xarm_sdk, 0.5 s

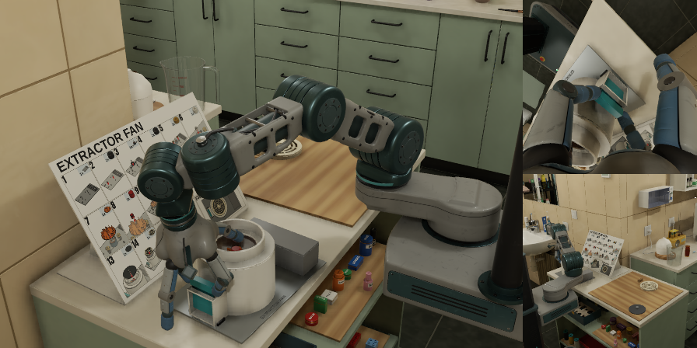R 406 414 88, -2 -26 -97, 100 -8 0, 45, tips 0 -32 157, 97 0 156, 0 31 157, -113 0 146. Base. Camera -161 1140 797, 46 -75 -47, -86 -51 -1
arm.set_servo_cartesian([406.4, 413.6, 88.4, 179.8, 15.2, 85.5])
arm.set_gripper_position(237)
arm.move_thumb(0.0, -32.4, 157.4)
arm.move_index(97.3, 0.0, 155.8)
arm.move_middle(0.0, 31.3, 156.7)
arm.move_ring(-112.6, 0.0, 146.5)
base.move(0.0, 0.0, 0.0)

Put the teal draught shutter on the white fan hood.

arm.set_servo_cartesian([406.6, 413.3, 83.8, 179.7, 15.2, 85.5])
arm.set_gripper_position(160)
arm.move_thumb(0.0, -25.6, 155.5)
arm.move_index(97.0, 0.0, 155.9)
arm.move_middle(0.0, 20.6, 152.8)
arm.move_ring(-112.7, 0.0, 146.4)
base.move(0.2, 0.0, 0.0)
